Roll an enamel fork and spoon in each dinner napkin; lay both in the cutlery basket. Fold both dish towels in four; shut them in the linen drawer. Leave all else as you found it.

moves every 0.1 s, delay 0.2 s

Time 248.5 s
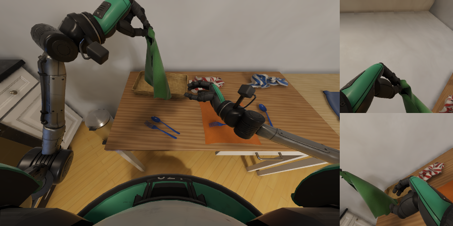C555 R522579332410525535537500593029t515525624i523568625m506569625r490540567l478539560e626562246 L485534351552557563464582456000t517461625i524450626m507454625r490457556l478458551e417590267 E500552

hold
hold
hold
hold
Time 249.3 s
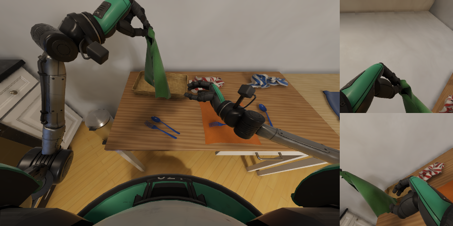C555 R522579333410525535537500593029t515525624i523568625m506569625r490540567l478539560e626563246 L485534351552557563464582456000t517461625i524450626m507454625r490457556l478458551e417590267 E500552

hold
hold
hold
hold
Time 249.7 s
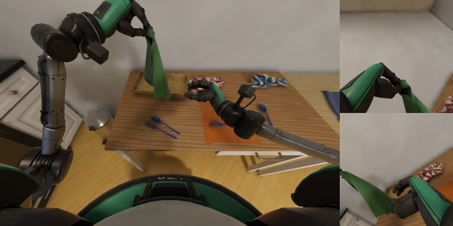C555 R522579333410525535537500593029t515525624i523568625m506569625r490540567l478539560e626563246 L485534351552557563464582456000t517461625i524450626m507454625r490457556l478458551e417590267 E500552

hold
hold
hold
hold
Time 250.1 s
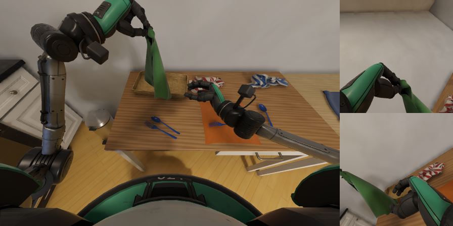C555 R522579333410525535537500593029t515525624i523568625m506569625r490540567l478539560e626563246 L485534351552557563464582456000t517461625i524450626m507454625r490457556l478458551e417590267 E500552

hold
hold
hold
hold
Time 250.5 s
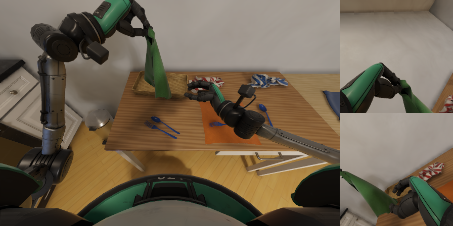C555 R522579333410525535537500593029t515525624i523568625m506569625r490540567l478539560e626563246 L485534351552557563464582456000t517461625i524450626m507454625r490457556l478458551e417590267 E500552

hold
hold
hold
hold
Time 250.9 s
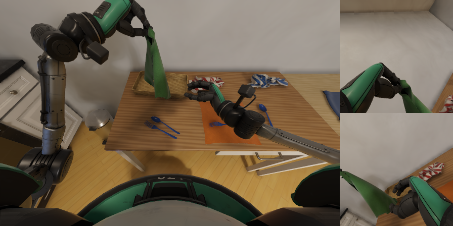C555 R522579333410525535537500593029t515525624i523568625m506569625r490540567l478539560e626563246 L485534351552557563464582456000t517461625i524450626m507454625r490457556l478458551e417590267 E500552

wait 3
Re502495503
Re503491506
R500499500e503489507
Re503489507
R498500501500499504500 L500496500
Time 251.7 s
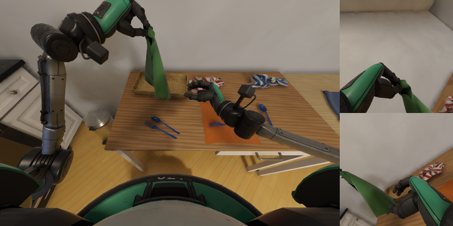C555 R522579333410525536537500593029t515525624i523568625m506569625r490540567l478539560e626561248 L485534351552557563464582456000t517461625i524450626m507454625r490457556l478458551e417590267 E500552

R495503502501498511500e497507502 L501491501499501501500
R492504502501497516500e493518498 L501486502498501503500
R491505502501497518500 L501485502498501503500
R492506503501498518500 L500485501499501503500
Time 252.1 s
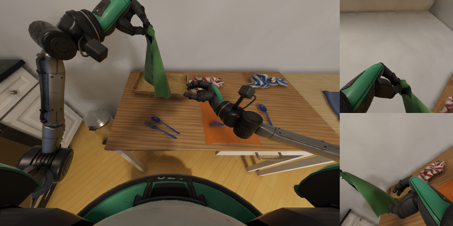C555 R521579333408519535536502593029t515525624i523568625m506569625r490540567l478539560e627560250 L486533351552558563463582456000t517461625i524450626m507454625r490457556l478458551e417589269 E500552

R492506503501498518500 L499484500499501503500
R492505502501497519500 L499483500498501503500
R492505501502497519500e470543478 L500484500498502502500
R492506502501498518500e469538481 L500484500499502502500
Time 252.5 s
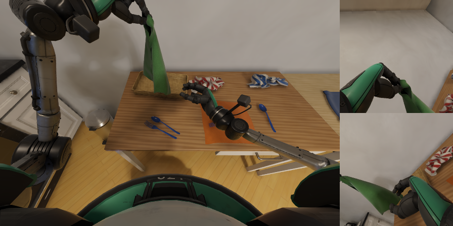C555 R517580334405495531531509595029t515525624i523568625m506569625r490540567l478539560e621572246 L486527351550562561459579454000t517461625i524450626m507454625r490457556l478458551e416584276 E500552

R491506503501499518500 L500485500499501503500
R491505503501498518500 L500484501498501503500
R490505502501497518500 L500485501498501503500
R490505503501497519500 L500485501498501502500
